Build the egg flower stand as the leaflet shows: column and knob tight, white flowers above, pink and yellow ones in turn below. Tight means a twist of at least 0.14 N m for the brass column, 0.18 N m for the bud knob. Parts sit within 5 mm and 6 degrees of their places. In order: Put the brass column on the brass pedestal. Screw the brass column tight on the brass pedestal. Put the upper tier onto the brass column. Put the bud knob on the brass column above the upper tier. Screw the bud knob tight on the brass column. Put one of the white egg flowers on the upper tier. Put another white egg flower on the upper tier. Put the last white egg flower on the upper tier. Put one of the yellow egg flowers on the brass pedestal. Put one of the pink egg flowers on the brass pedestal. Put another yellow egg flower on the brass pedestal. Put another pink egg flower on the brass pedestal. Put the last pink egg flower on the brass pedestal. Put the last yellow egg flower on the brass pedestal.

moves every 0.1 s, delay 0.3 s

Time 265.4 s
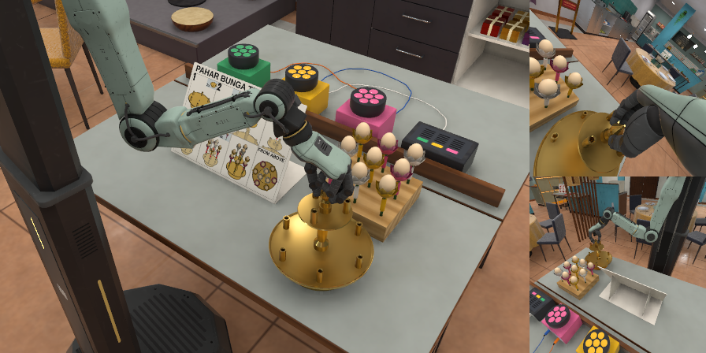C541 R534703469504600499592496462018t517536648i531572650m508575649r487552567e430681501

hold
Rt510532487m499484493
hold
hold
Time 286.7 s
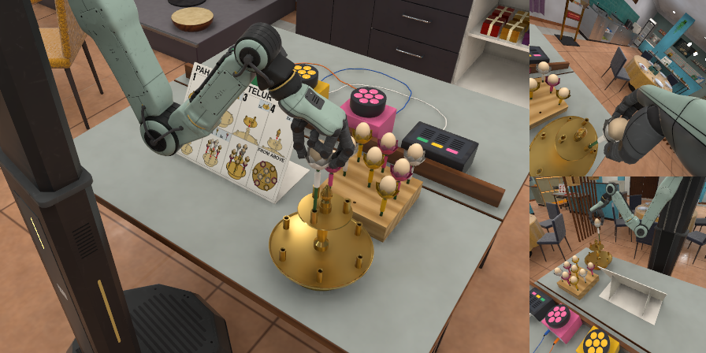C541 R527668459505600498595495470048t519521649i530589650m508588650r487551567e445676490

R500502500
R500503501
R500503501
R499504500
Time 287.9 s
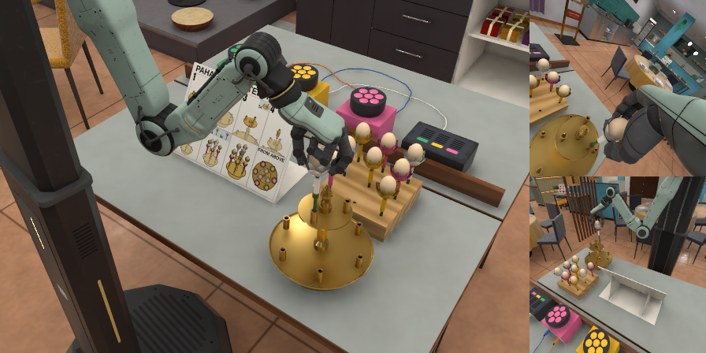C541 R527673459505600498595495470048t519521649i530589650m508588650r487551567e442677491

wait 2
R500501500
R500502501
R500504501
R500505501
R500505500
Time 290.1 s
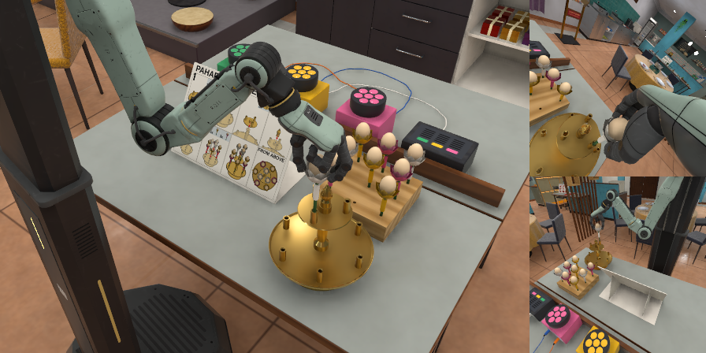C541 R527677459505600498595495470048t519521649i531589650m507588650r487551567e439679493

R499502500
R500503500
R500502500t501515497i499489498m501492498
hold
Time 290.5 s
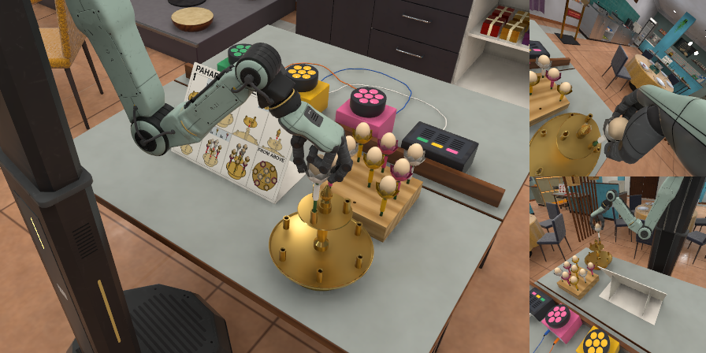C541 R527678459505600498595495470047t519522649i531589650m507588650r487551567e438679493

hold
hold
hold
hold
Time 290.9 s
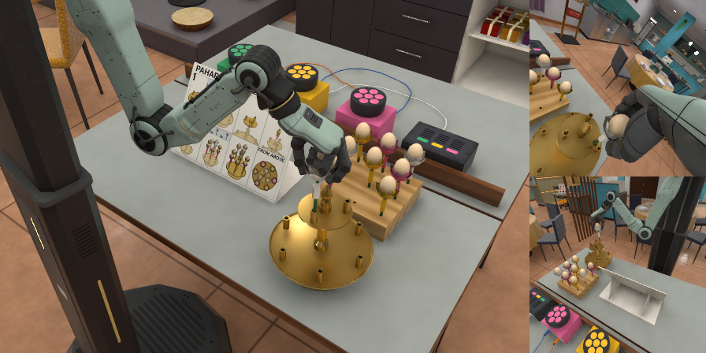C541 R527679459505600498595495470041t519526648i532587650m508584649r487551567e438679493

Rt501507499i499495499m500497499
Rt500501500i500500501m500499500
Rt500499500i500501500m500501500
Ri500501500
Rt500499500i500501499m500501500
Ri500501500m500501500
Rt500495500i500505500m500506500r500500501
Rt501492500i499508500m500511500r500498506
Rt501489500i499510500m500513500r500499506
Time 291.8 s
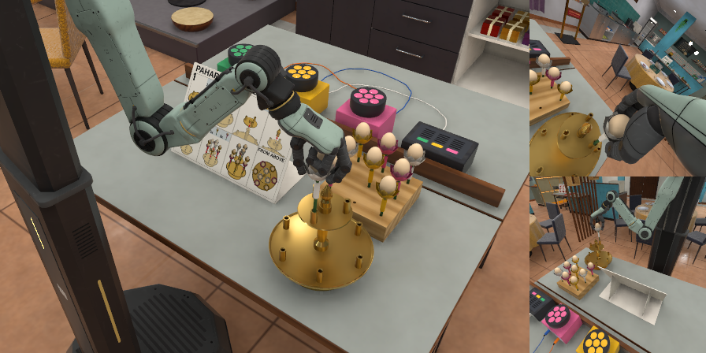C541 R527679459505600498595495470045t518523648i532589650m508586649r487551567e438679493

Ri499508500r500499506
Rm500505500r500499506
Rr500499506
Rr500499504
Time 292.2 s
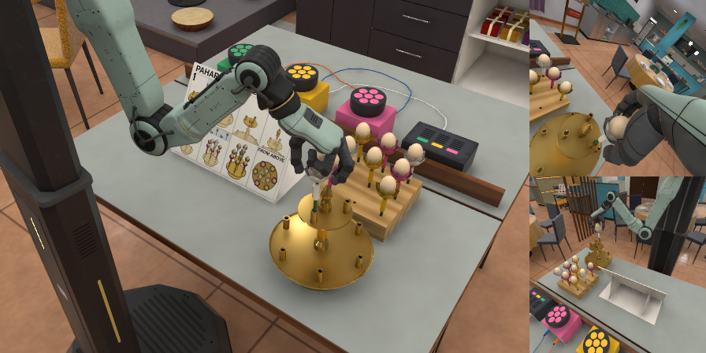C541 R527679459505600498595495470064t519514648i531598650m508598650r487550573e438679493

hold
Rr500500501
hold
hold
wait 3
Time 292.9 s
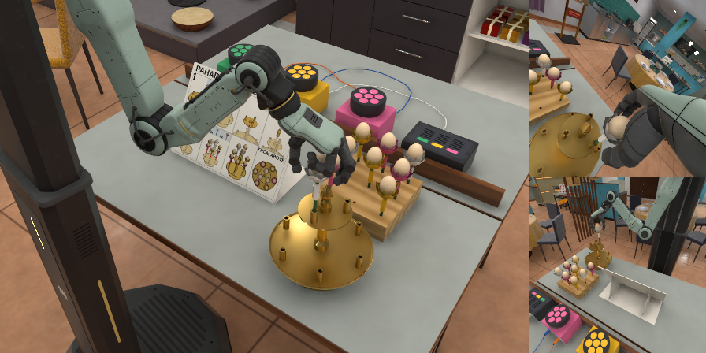C541 R527679459505600498595495470070t519511648i531601650m508601650r487549580e438679493

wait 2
R499490500
R498479500
R501468502500499500500
R505463507500498501500
R511472520500496501500
R516486534500494501500
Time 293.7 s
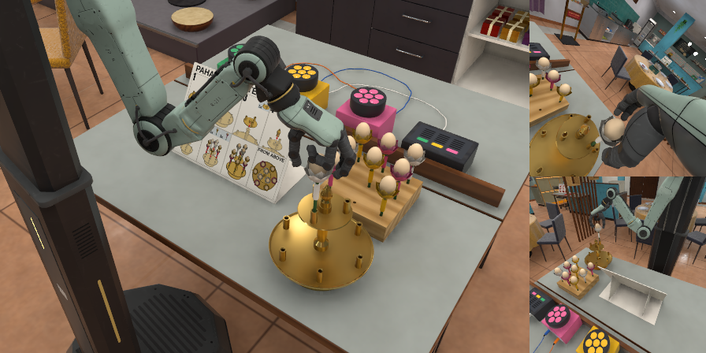C541 R526673459505600498595495470070t519511648i531601650m508601650r487549580e440678492

R516497542500493501500
R515503544501493500500
R514508543501493500500
R513510541500493500500
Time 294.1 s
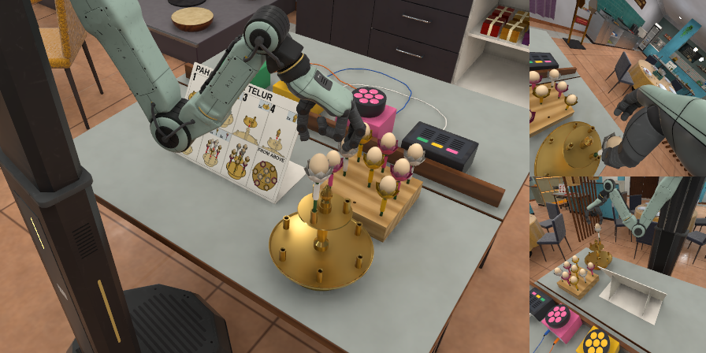C541 R532663470504600498597496477070t519511648i531601650m508601650r487549580e450674491

R513511541500494500500
R513510542501494499500
R514511542501493499500
R515513541501494500500
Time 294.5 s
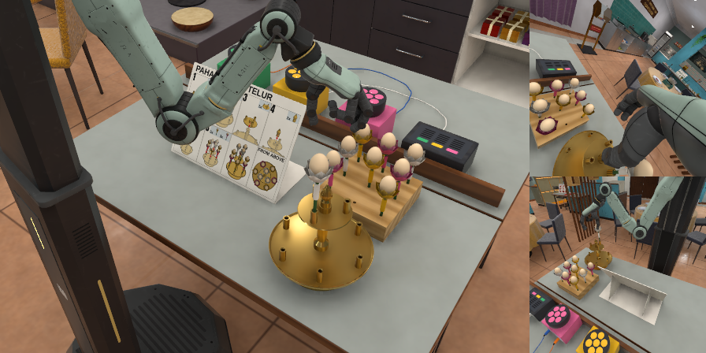C541 R538666488503600498599496487070t519511648i531601650m508601650r487549580e452675498

R515517538501494500500
R513521536500494499500
R512526534500495499500
R512529533501495499500
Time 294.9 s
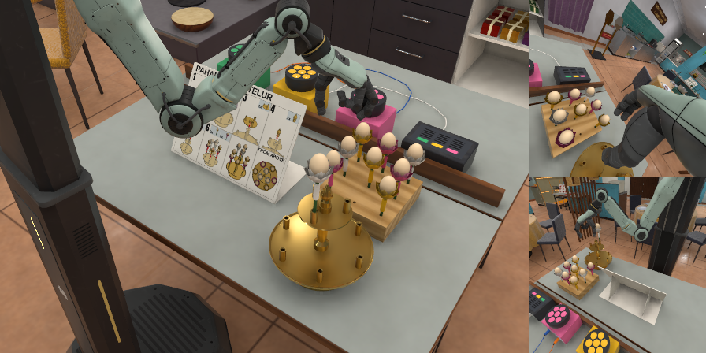C541 R544672507503600499600497496070t519511648i531601650m508601650r487549580e452675505

R512529532501495499500
R513530532501495499500
R513532529501495499500
R512535526500495499500
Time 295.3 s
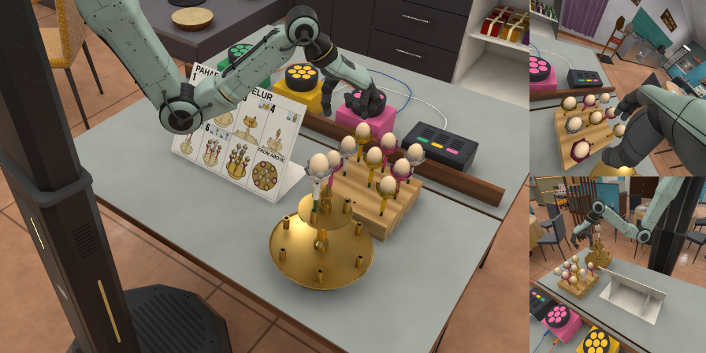C541 R550683522503600499600497504070t519511648i531601650m508601650r487549580e450676509

R510537523500496499500
R508538520501497499500
R506534514
R504528507501499499500
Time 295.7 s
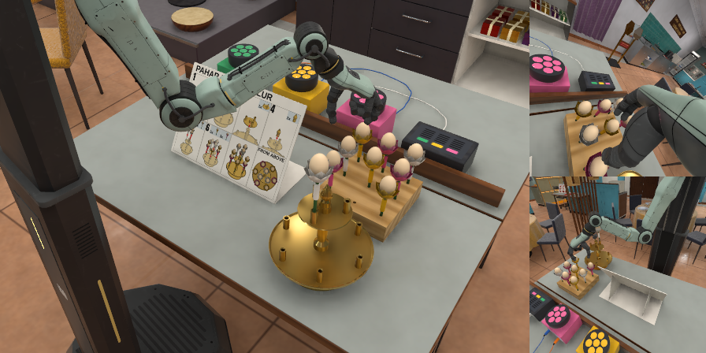C541 R556698534503600499599497512070t519511648i531601650m508601650r487549580e449676513

R502523501
R500520498
R499517498
R500515499
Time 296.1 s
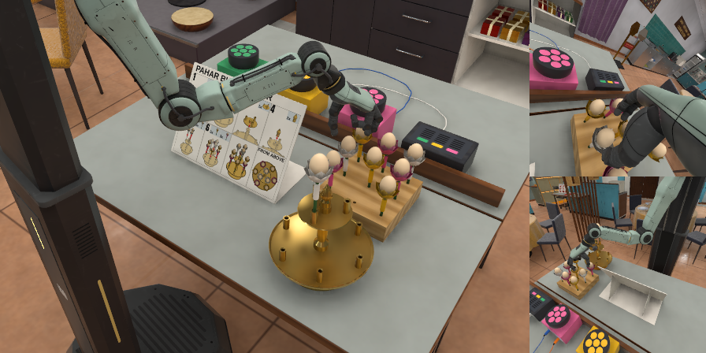C541 R558712540504600500599496515070t519511648i531601650m508601650r487549580e448676514

R500514500
R500515500
R500512500
R499509500
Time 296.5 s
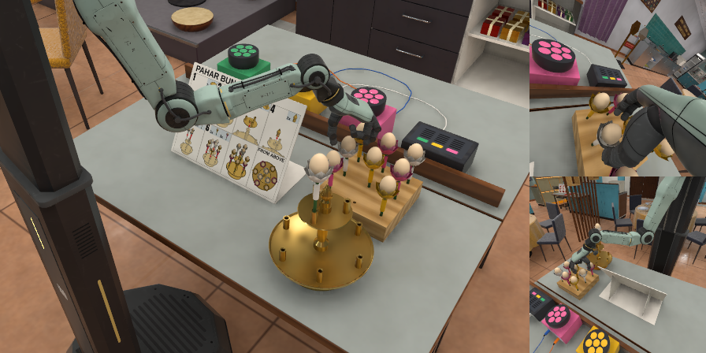C541 R558719539504600501599496514070t519511648i531601650m508601650r487549580e446677514

R499505500
hold
hold
hold
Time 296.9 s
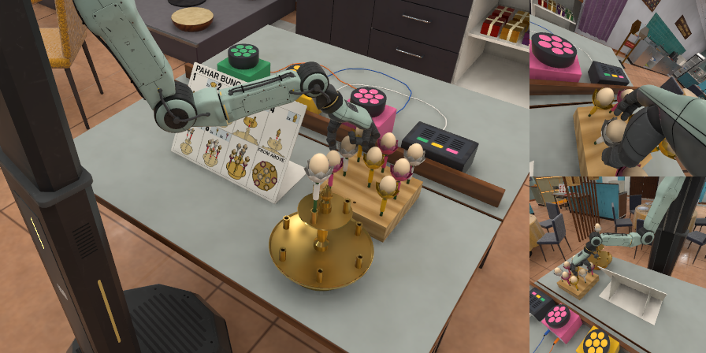C541 R558724539504600501599496514070t519511648i531601650m508601650r487549580e445677513

hold
R499501500t500504500i500497500m500497500
R498502500t500506500i500495500m500495500
hold
Rt500505500i500495500m500495500
Rt500504500i500495500m500495500
Rt500504500i500495500m500495500
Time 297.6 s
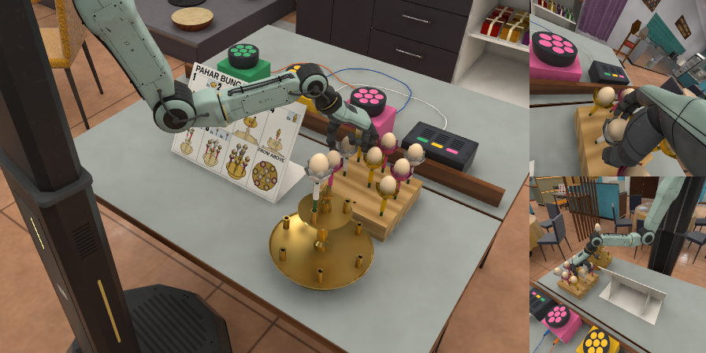C541 R557725539504600501599496514065t519514648i531598650m508598650r487549580e445677513

Rt500503500i500495500m500495500
Rt500499500i500495500m500499500
Rt500503500i500499500m500499500
Rt501510499i500497499m500497499r500500497
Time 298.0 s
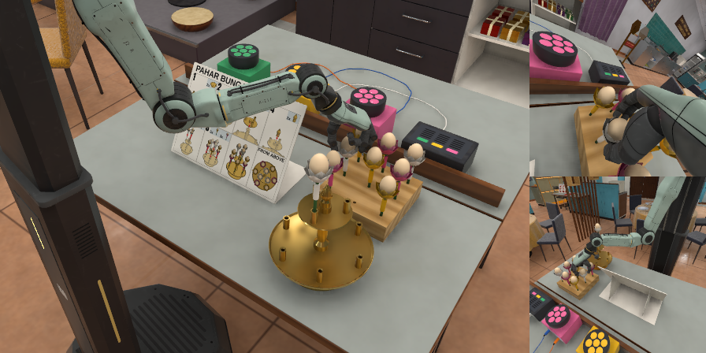C541 R557725539504600501599496514054t519519649i531592650m508592650r487549580e445677513

Rt501517498i499495499m500494499r500500496
Ri499493499m500493498
Rt501515498i499491499m500491498r500500497
Rr500500497
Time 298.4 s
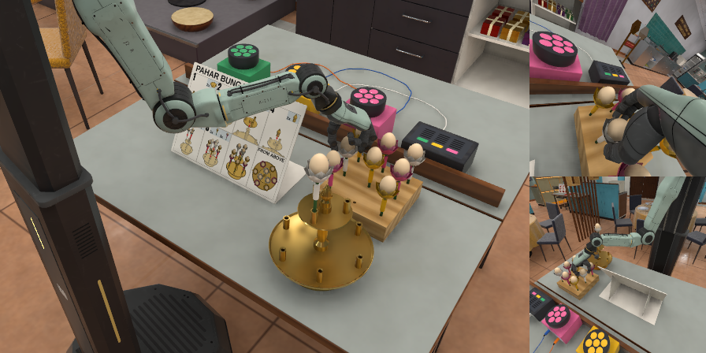C541 R557725539504600501599496514052t520520649i531591650m508591650r487549578e445677513

Rt501515498r500500497
Rr500500497
Rr500501497
hold
Rr500501497
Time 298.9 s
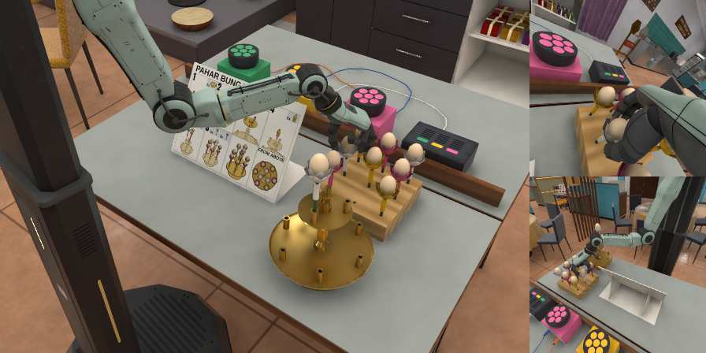C541 R557725539504600501599496514050t520521649i531590650m508590650r487549573e445677513

hold
Rr500501497
R500497500
R500494500
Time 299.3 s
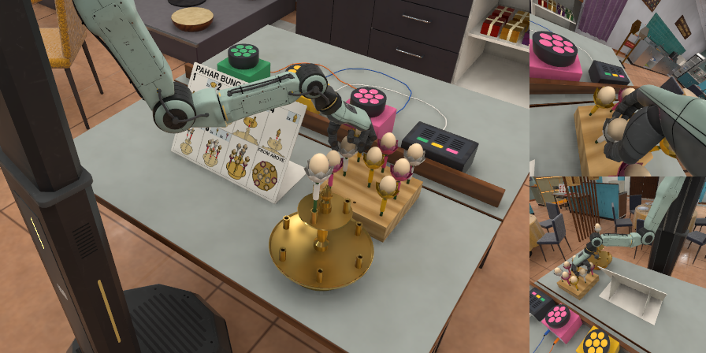C541 R557725539504600501599496514050t520521649i531590650m508590650r487550570e445677513

R500490500
R499487500
R499485500
R499486500
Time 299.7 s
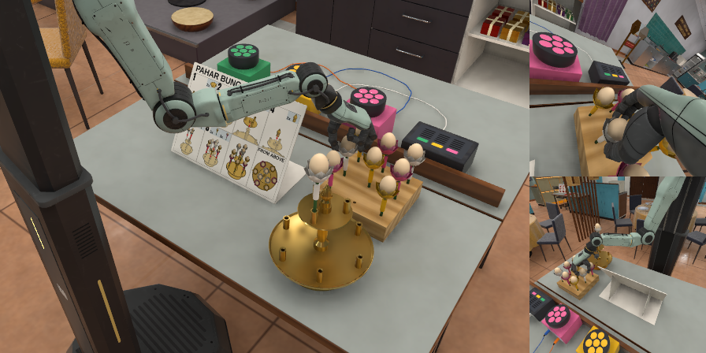C541 R557723539504600501599496514050t520521649i531590650m508590650r487551567e445677513

R500486501
R501485501
R501483500
R501481498
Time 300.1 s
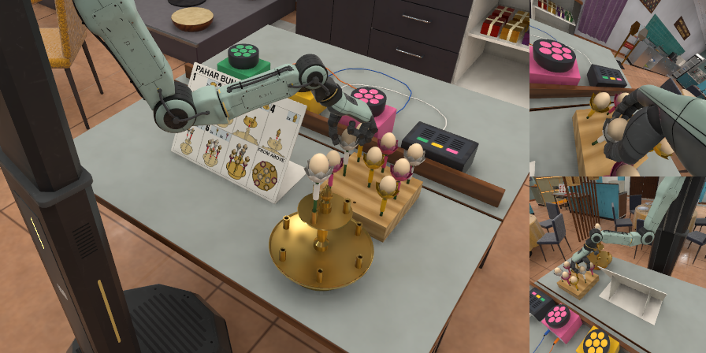C541 R557718539504600501599496514050t520521649i531590650m508590650r487551567e445677513

R501475498
R500469499
R500466500
R500466500
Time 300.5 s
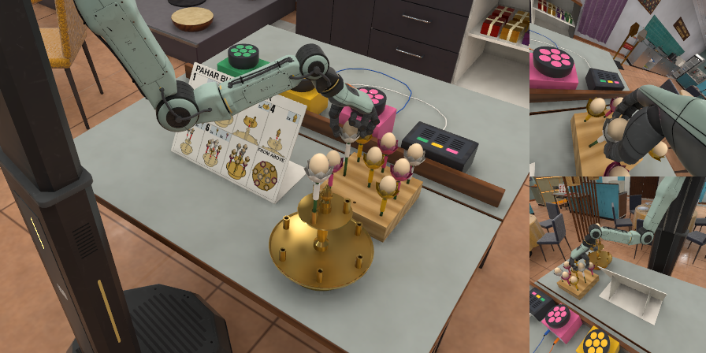C541 R557710539504600501599495514050t520521649i531590650m508590650r487551567e447677514

R501465500
R501465500
R501466500
R501467500
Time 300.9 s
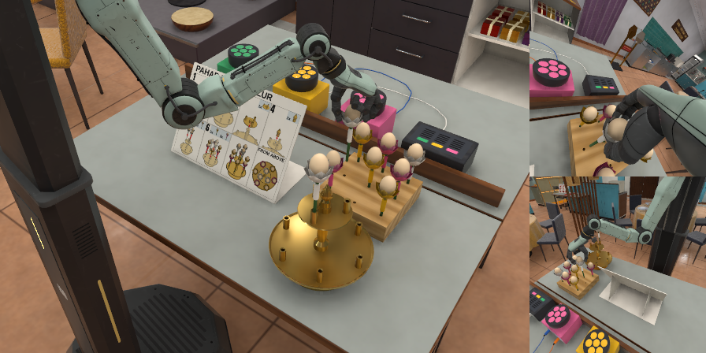C541 R557696539505600501599495514050t520521649i531590650m508590650r487551567e451675514

R500473500
R499481500
R499490500
hold
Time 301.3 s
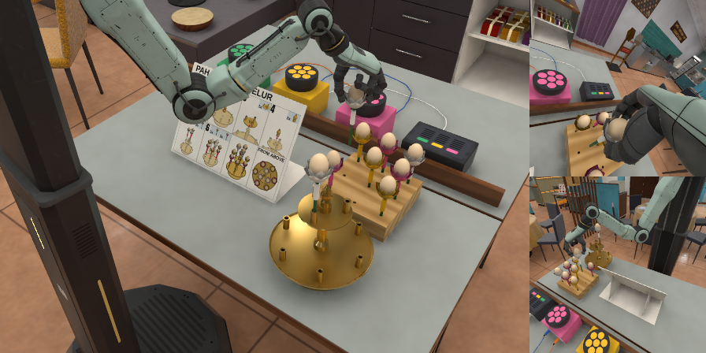C541 R558681539505600501599495514050t520521649i531590650m508590650r487551567e457672516

hold
hold
hold
R500495496500501500500
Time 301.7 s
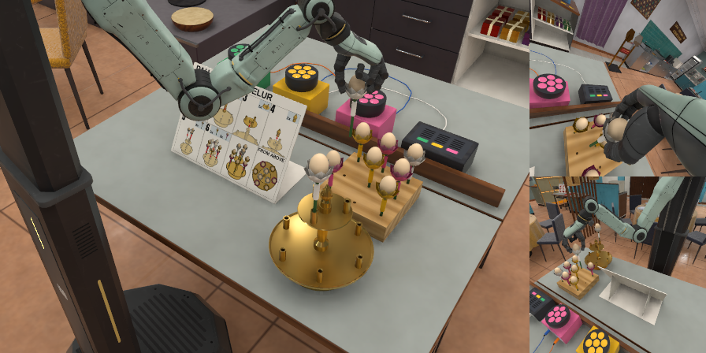C541 R558676539504600501599496514050t520521649i531590650m508590650r487551567e460670516

R499489490500503500500
R498484484500505500500
R498482479500507500500
R499485473500508500500
R499491469500508501500
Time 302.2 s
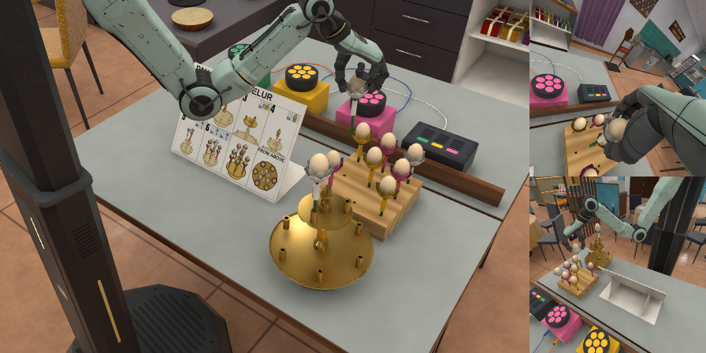C541 R557674537504600501599496512050t520521649i531590650m508590650r487551567e461670516

R500495468500508501500
R500497468499508500500
R501498468499507500500
R501498468500507500500
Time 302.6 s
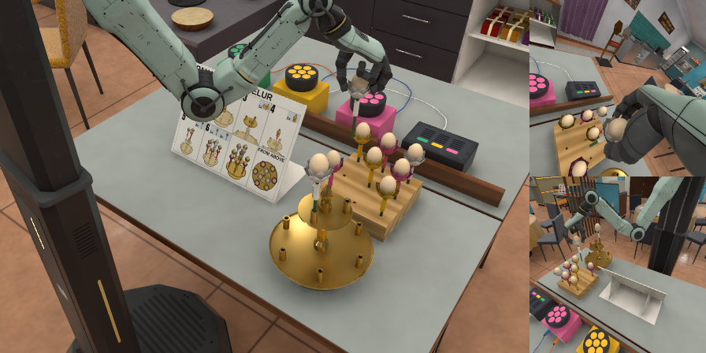C541 R557668526504600501600496501050t520521649i531590650m508590650r487551567e463669513

R501497468500507500500
R500497468500507500500
R500498468500507500500
R500498468500507500500
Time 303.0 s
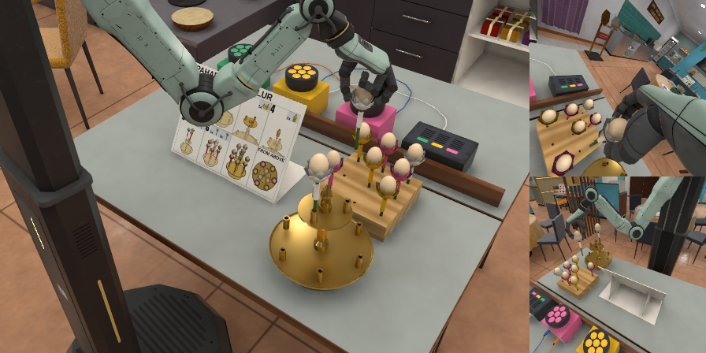C541 R557667511504600500599496490050t520521649i531590650m508590650r487551567e463669508

R499497468500507500500
R498497469500507500500
R496497468499507500500
R494497467499508500500
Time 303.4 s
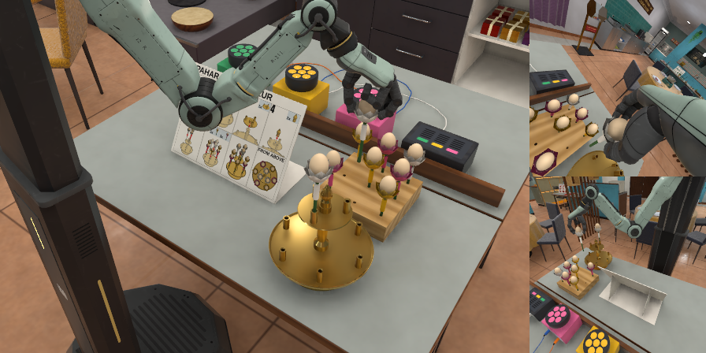C541 R557666497504600500598496479050t520521649i531590650m508590649r487551567e464669503

R491498468500508500500
R488499470500508501500
R485502472500507501500
R483506474499505500500
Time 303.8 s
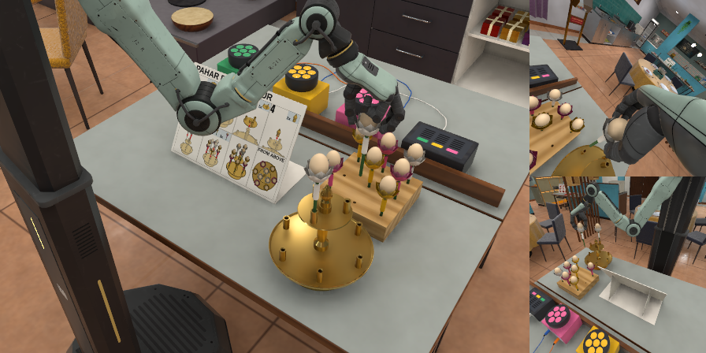C541 R555665483504600500595496468050t520521649i531590650m508590649r487551567e464668498

R485507481499504500500
R489505487
R495503493500501500500
hold
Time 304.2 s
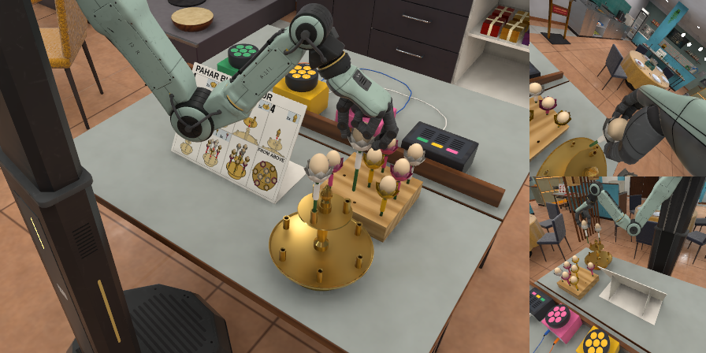C541 R549666471504600500591496459050t520521649i531590650m508590649r487551567e460670494

hold
R500499501
hold
hold
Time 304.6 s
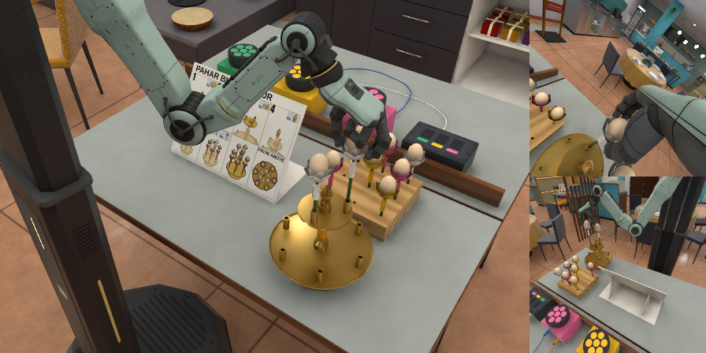C541 R546667467504600500590496457050t520521649i531590650m508590649r487551567e458671493

hold
R499501500
R499502500
R499503500
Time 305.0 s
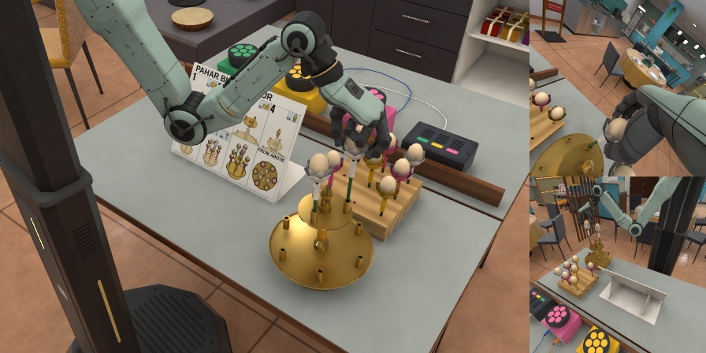C541 R546667467504600499590496457050t520521649i531590650m508590649r487551567e458671493

R499503500
R499504500
R499505501
R499506501
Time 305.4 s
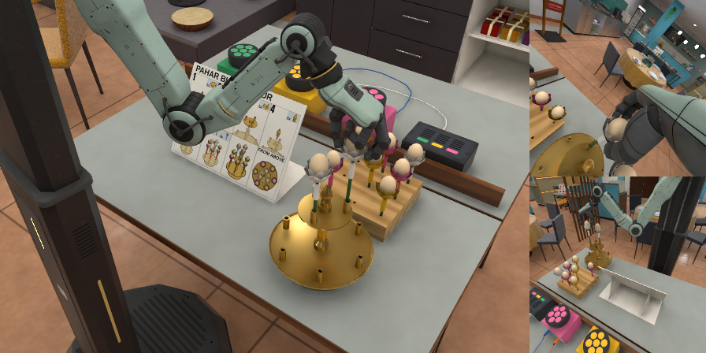C541 R546668467504600500590496457050t520521649i531590650m508590649r487551567e457671493

R499505501
R499503500
hold
R500500500
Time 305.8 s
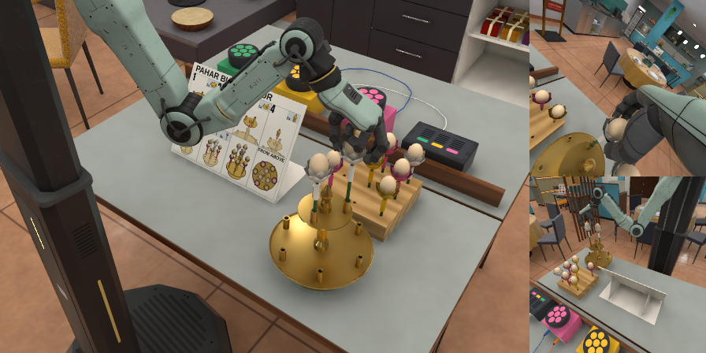C541 R546671467504600499590496457050t520521649i531590650m508590649r487551567e456672494

hold
Rm500493499r500501500
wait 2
R500501500
R500503500
R500505500
R500506500
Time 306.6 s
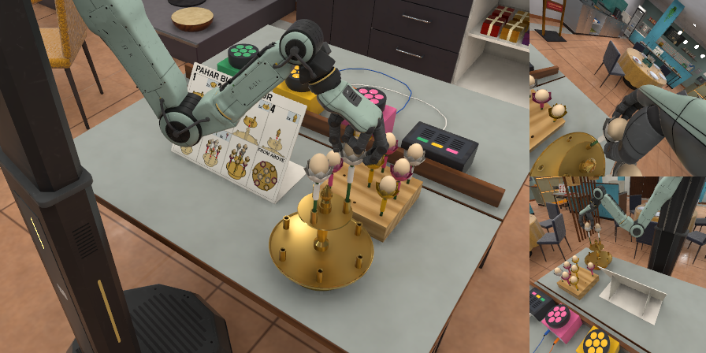C541 R546671467504600499590496457049t520521649i531590650m508590650r487552567e455673494

R500506500
R500506500
R500506500
R500506500
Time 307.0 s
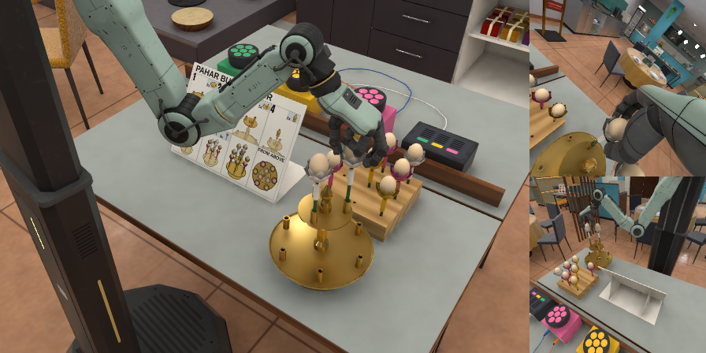C541 R546673467504600499590496457049t520521649i531590650m508590650r487552567e454673494

R500504500
R500503500
hold
hold
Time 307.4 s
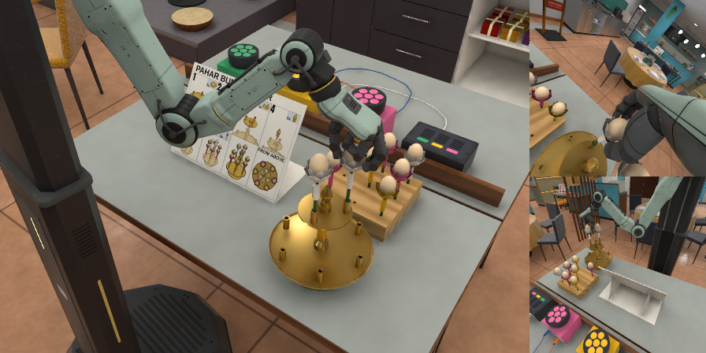C541 R546676467504600499590496457049t520521649i531590650m508590650r487552567e453674494

hold
Rt500508499i499496499m500497499
Rt500501500i500499500m500499500
Rt500499500i500501500m500501500
hold
Rt500499500i500501500m500501500
Ri500501500m500501500
Rt500495500i500506500m500506500r500500501
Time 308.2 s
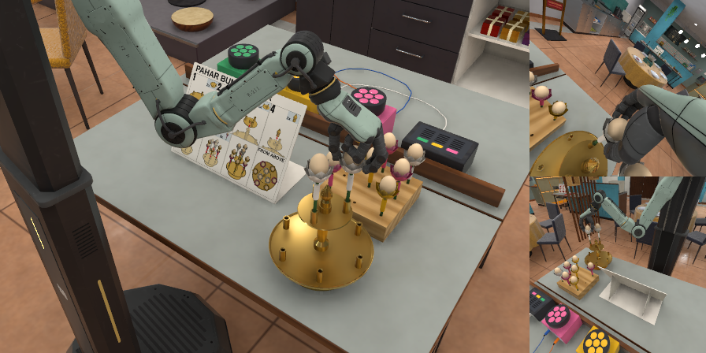C541 R546677467504600499590496457053t519519649i531591650m508591650r487552567e452674495

Rt500492500i499509500m500509500r500498505
Rt500494500i499507500m500507500r500497508
Rt500498500i500503500r500497508
Rr500499507
hold
Rr500500503
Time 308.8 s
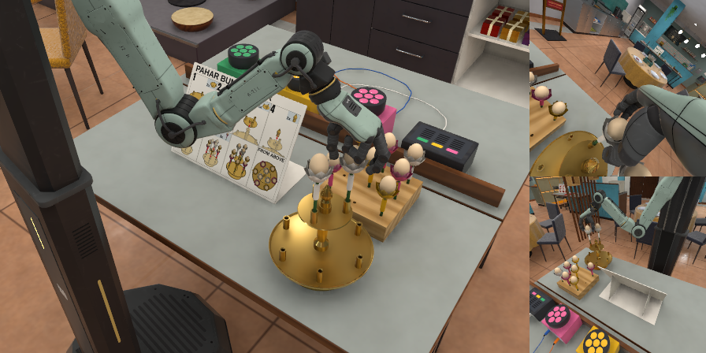C541 R546677467504600499590496457068t519512649i531599650m508599650r487550572e452674494

hold
hold
hold
hold
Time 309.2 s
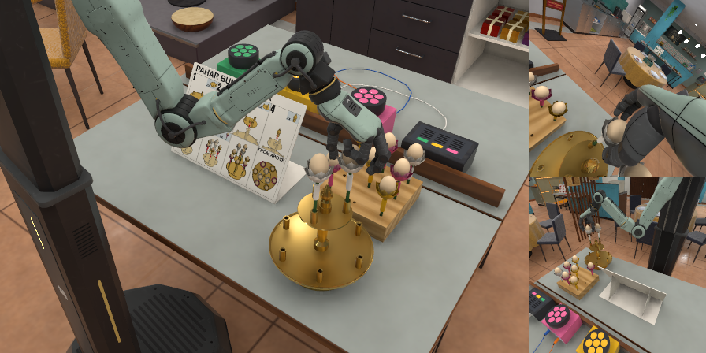C541 R546677467504600499590496457067t519513649i531600650m508600650r487548579e452674494

hold
R499491501
R498480502
R501469505499499501500
R506465510497497502500
R514473520496493502500
R521487530495491502500
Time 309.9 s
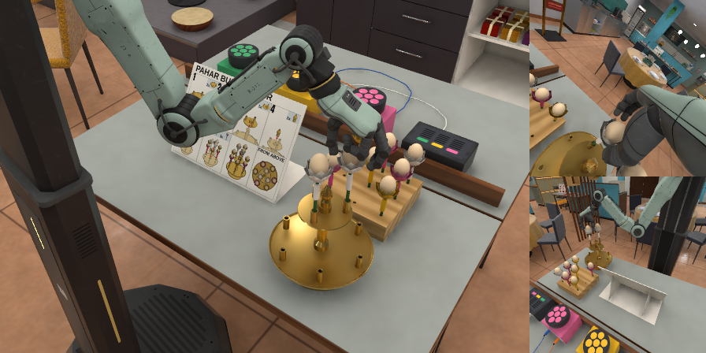C541 R546673467504600499590496457067t519513649i531600650m508600650r487548579e454673494

R525500534495490501500
R527506535496490501500
R528509534496490501500
R529510533497490500500
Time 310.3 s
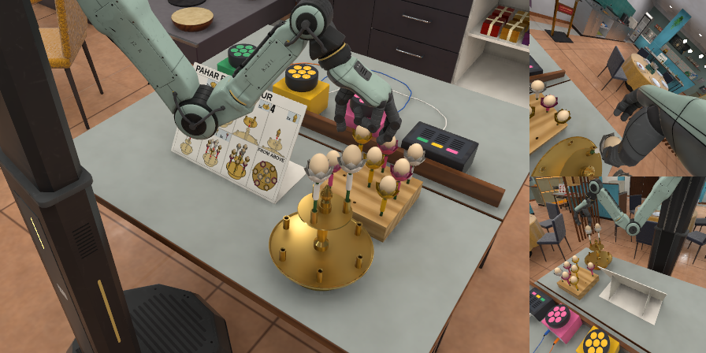C541 R551662475502600494594496465067t519513649i531600650m508600650r487548579e464668496

R529513533497490500500
R529515533497490500500
R529516532497491500500
R529518531497491500500
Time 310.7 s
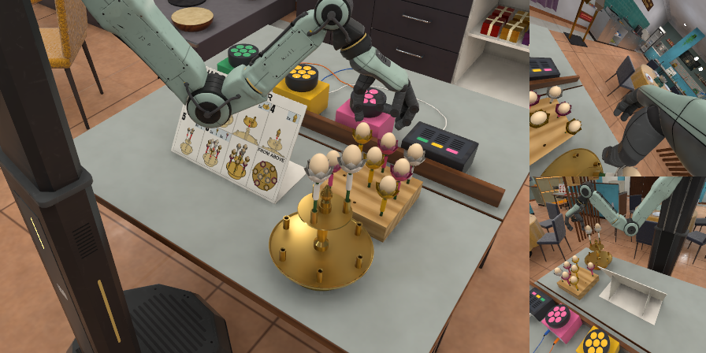C541 R564665490501599488598496480067t519513649i531600650m508600650r487548579e470665503

R529519531497492499500
R528521531498494498500
R526523531498494498500
R524525531498494499500
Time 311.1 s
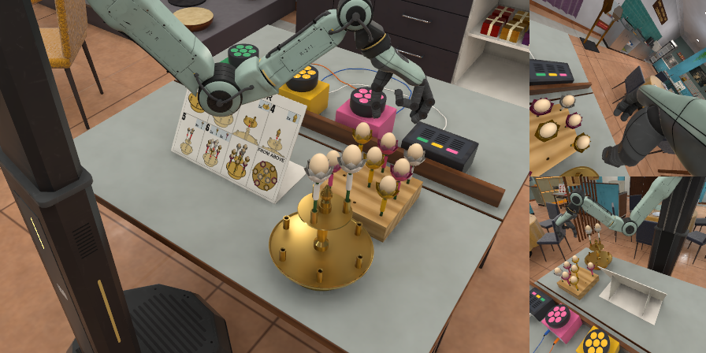C541 R577672504501599483600498494067t519513649i531600650m508600650r487548579e475661508

R523526529498494499500
R522528526498493498500
R522532523498493498500
R521535520498493499500
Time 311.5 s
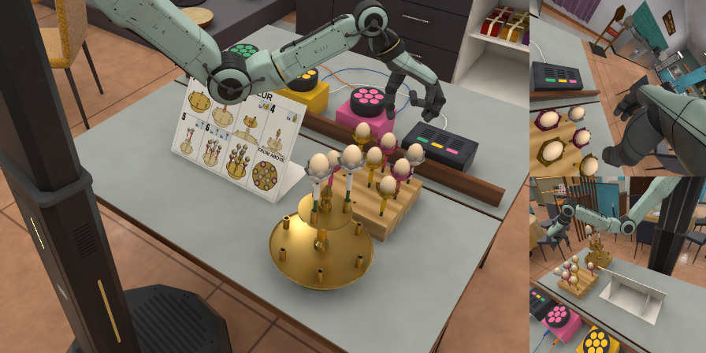C541 R588682517503598479600498504067t519513649i531600650m508600650r487548579e479657514

R517538516498494499500
R512540512499495498500
R507536506500496498500
R504529502
